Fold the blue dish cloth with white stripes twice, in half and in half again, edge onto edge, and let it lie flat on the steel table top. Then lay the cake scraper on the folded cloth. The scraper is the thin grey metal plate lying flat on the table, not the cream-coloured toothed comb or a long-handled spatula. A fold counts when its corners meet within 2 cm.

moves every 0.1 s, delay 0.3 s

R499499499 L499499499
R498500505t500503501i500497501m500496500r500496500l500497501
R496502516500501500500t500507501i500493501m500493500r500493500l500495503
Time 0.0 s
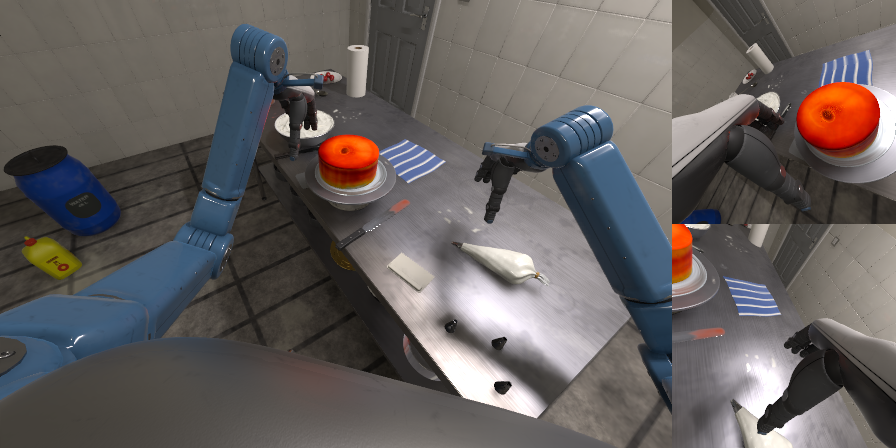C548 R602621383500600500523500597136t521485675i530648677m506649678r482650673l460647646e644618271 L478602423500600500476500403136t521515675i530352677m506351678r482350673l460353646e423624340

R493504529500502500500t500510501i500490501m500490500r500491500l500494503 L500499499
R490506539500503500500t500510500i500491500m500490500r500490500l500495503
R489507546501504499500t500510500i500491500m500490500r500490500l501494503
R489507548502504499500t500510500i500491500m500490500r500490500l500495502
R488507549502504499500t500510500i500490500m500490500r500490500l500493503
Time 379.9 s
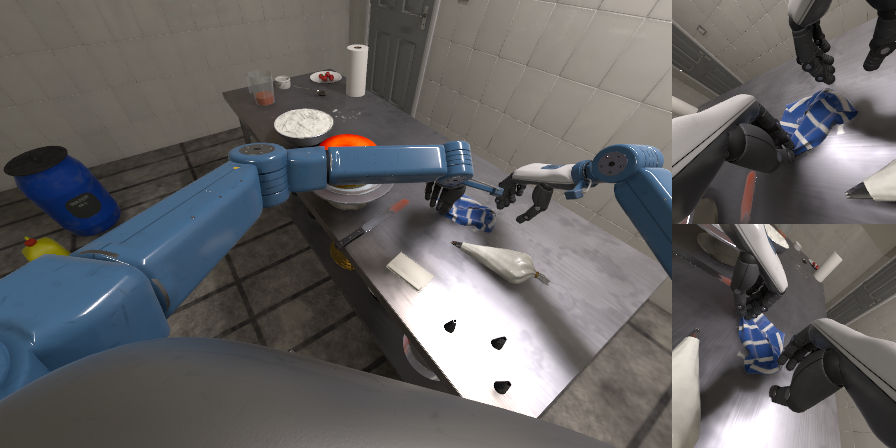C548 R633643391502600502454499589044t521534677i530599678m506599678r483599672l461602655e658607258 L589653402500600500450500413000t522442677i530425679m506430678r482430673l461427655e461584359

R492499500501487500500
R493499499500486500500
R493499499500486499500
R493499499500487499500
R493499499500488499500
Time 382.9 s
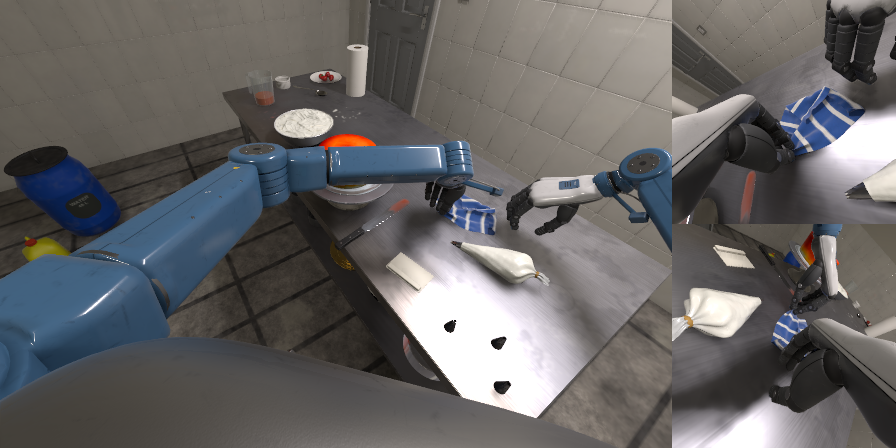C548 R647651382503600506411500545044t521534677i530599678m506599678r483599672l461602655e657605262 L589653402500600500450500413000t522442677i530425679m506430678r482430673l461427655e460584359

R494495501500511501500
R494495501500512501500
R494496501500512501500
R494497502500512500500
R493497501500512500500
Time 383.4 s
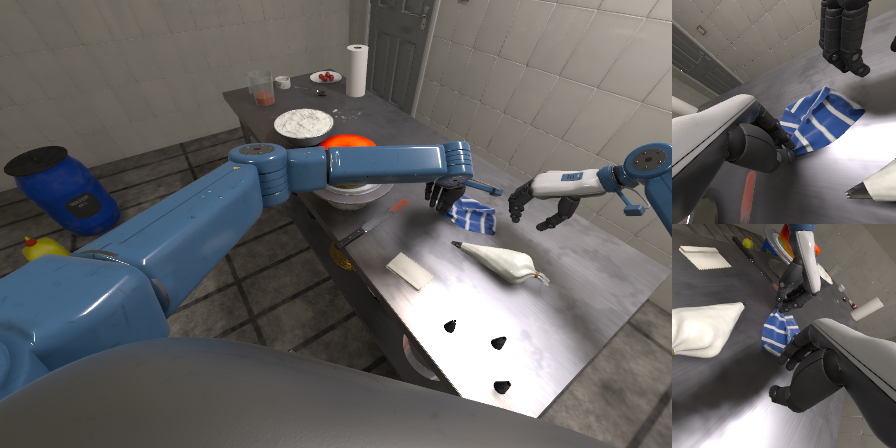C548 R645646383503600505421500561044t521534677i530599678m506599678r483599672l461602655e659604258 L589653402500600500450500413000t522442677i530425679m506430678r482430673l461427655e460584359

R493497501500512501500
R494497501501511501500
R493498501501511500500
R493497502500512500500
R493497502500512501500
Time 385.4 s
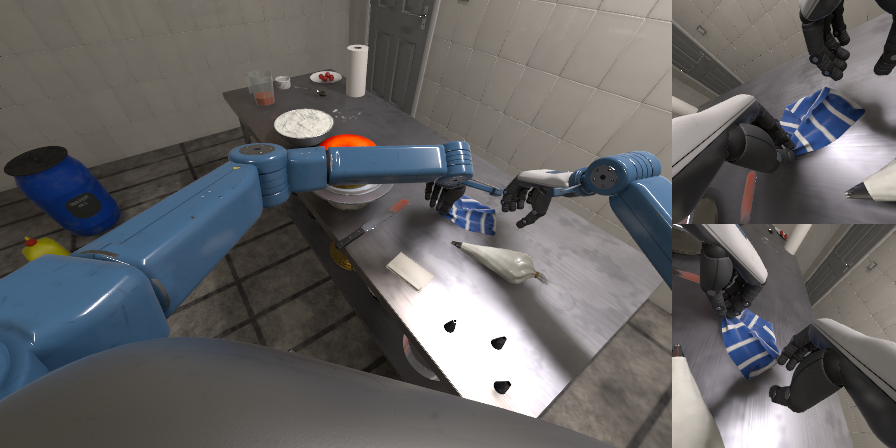C548 R635644387500600500487500599044t521534677i530599678m506599678r483599672l461602655e659609252 L589653402500600500450500413000t522442677i530425679m506430678r482430673l461427655e461584359

R496498500500505500500
hold
hold
R498499499500496500500t500503500i500499500m500498500r500499500l500498500
R497499499500491500500t500504500m500499500r500497500
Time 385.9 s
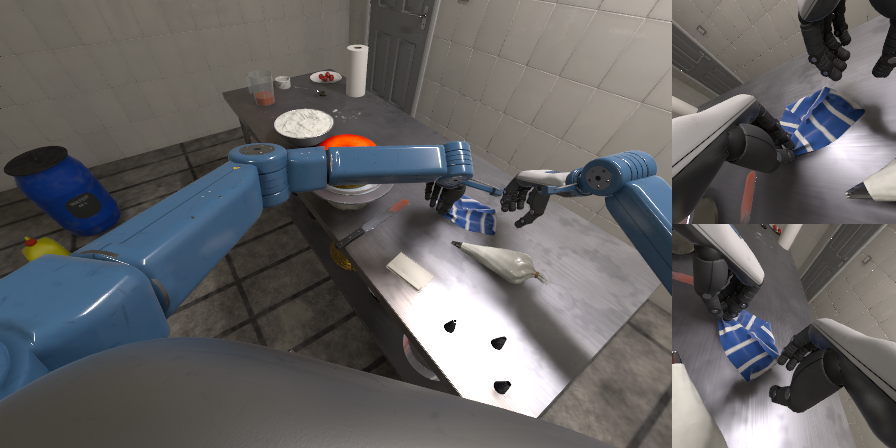C548 R634644387500600500493500600044t521534677i530599678m506599678r483599672l461602655e659609252 L589653402500600500450500413000t522442677i530425679m506430678r482430673l461427655e461584359

R496499499500488500500t501509498i500496499m500498499
R495498499500487500500t500501500i500498500m500498500
R495499499500487500500t500498500
R495499499500487500500
R495499499500487500500
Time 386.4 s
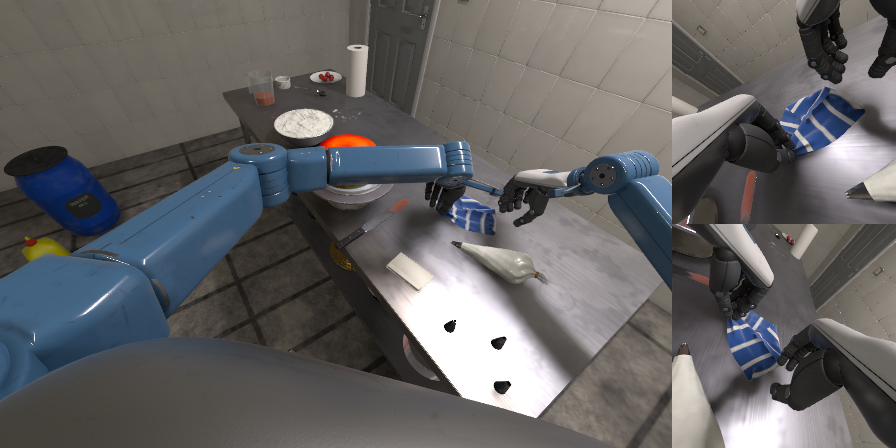C548 R633644387500600500480500598035t522540676i530596677m506597678r483597672l460600655e659609253 L589653402500600500450500413000t522442677i530425679m506430678r482430673l461427655e461584359

R495499499500487500500
R495499499500487500500
R496499499500486501500
R495498499500486501500
R495499499500487500500
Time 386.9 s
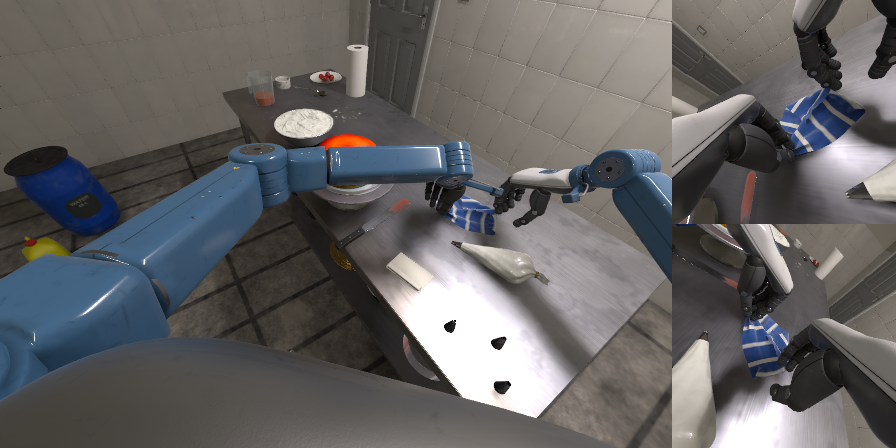C548 R631645387501600500456500590038t521537676i530596678m506596678r483597672l460600655e658608255 L589653402500600500450500413000t522442677i530425679m506430678r482430673l461427655e461584359

R495500499500487500500
R496499499500487500500
R496498499499487500500
R495499499499487500500
R495500499500488500500
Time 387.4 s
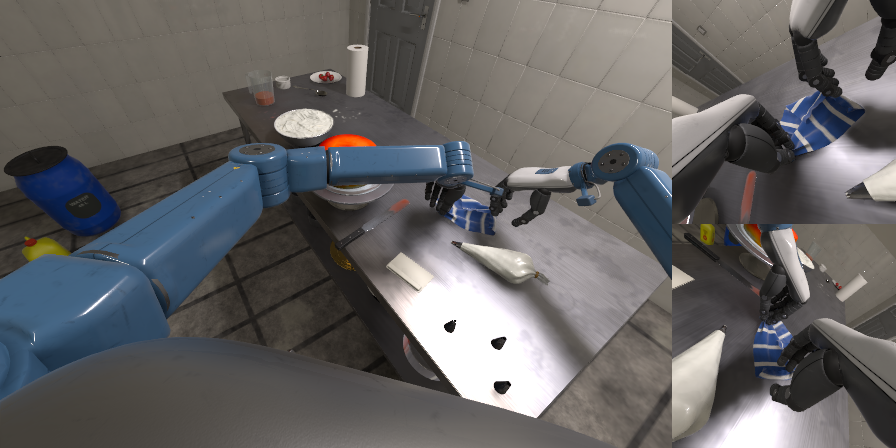C548 R629645387500600501435500576038t521537676i530596678m506596678r483597672l460600655e657607259 L589653402500600500450500413000t522442677i530425679m506430678r482430673l461427655e461584359

R495500499500488500500
R496500499499489500500
R495501499499489500500
R495501499500489500500
R496501500500489500500
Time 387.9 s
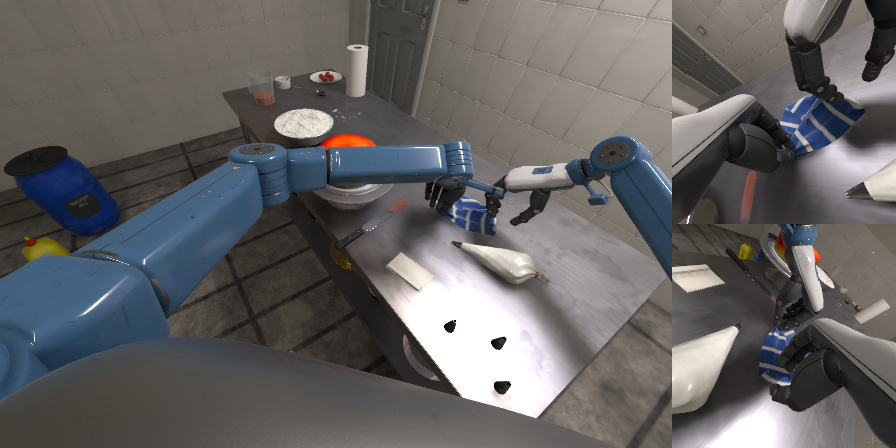C548 R627645387500600501419500559038t521537676i530596678m506596678r483597672l460600655e655606264 L589653402500600500450500413000t522442677i530425679m506430678r482430673l461427655e461584359

R496502499499490500500
R495504499499491500500
R496509500500494499500
R497514500500496499500
R497517499e495503505
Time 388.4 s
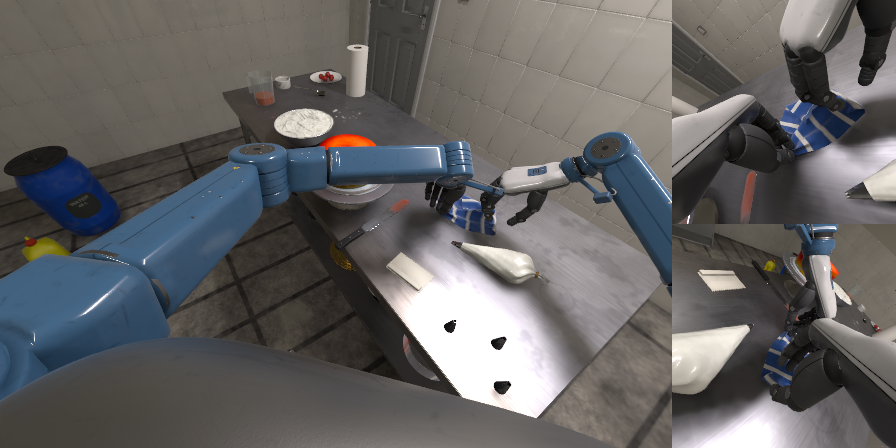C548 R625647387500600500409500542038t521537676i530596678m506596678r483597672l460600655e652606270 L589653402500600500450500413000t522442677i530425679m506430678r482430673l461427655e461584359

R497516499
R498509499
hold
hold
hold
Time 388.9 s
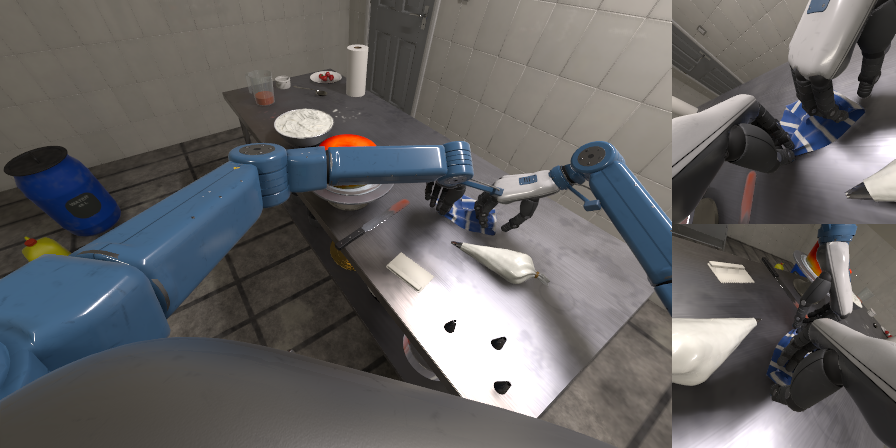C548 R625655387500600500407500537038t521537676i530596678m506596678r483597672l460600655e650607272 L589653402500600500450500413000t522442677i530425679m506430678r482430673l461427655e461584359

Rt500501500i500499500m500498500r500499500l500498500
Rt500504500i500495500m500495500r500496500l500495500
Rm500495500l501495500
Rt500504500i500495500m500495500r500496500l501495500
Rt500503500i500495500m500495500r500496500l500495500
Rt500503500i500495500m500495500r500496500l500495500
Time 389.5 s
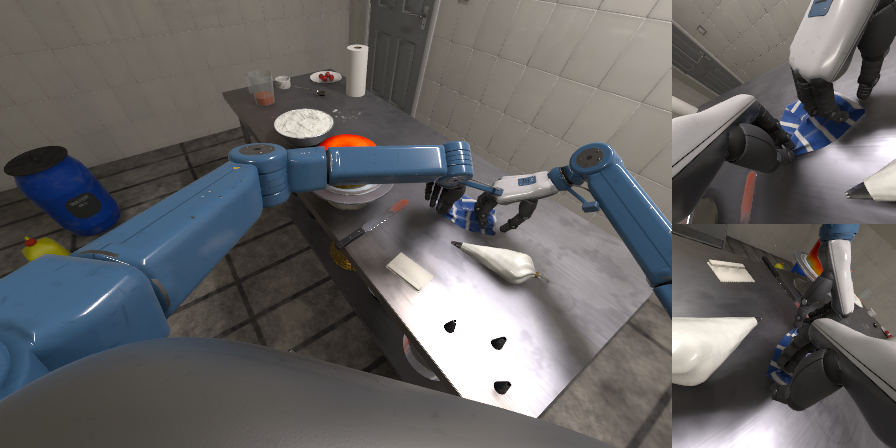C548 R625655387500600500407500537032t522539676i530593678m506593678r483594672l460597655e650608272 L589653402500600500450500413000t522442677i530425679m506430678r482430673l461427655e461584359

Rt500503500i500495500m500495500r500496500l500495500
Rt500503500i500495500m500495500r500496500l500495500
Rt500504500i500495500m500495500r500496500l500495500
Rt499504500i500495500m500494500r500496500l500495500
Rt499504500i500495500m500494500r500496500l500495500
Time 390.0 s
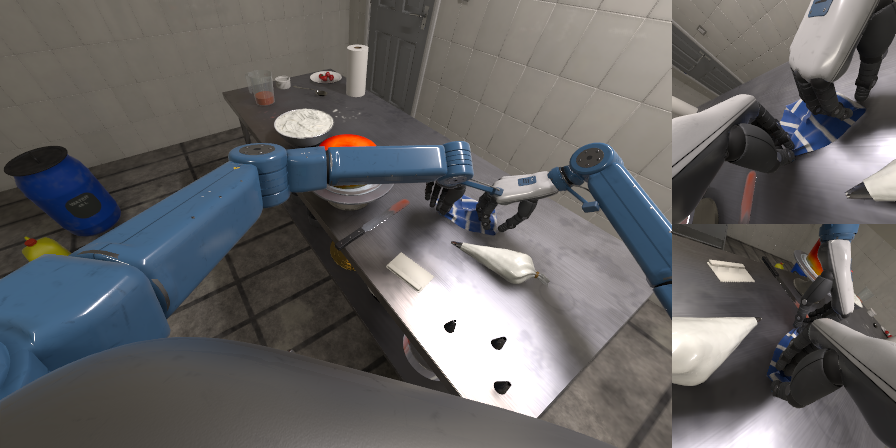C548 R625655387500600500407500537019t522544676i530585678m506585678r483588672l461588655e650608272 L589653402500600500450500413000t522442677i530425679m506430678r482430673l461427655e461584359

Rt500504500i500495500m500494500r500496500l500495500
Rt500504500i500494500m500494500r500496500l500495500
Rt500504501i500494500m500494500r500496500l500495500
Rt500504500i500494499m500495499r500496500l500495500
Rt500506500i500495499r500496500l500495500
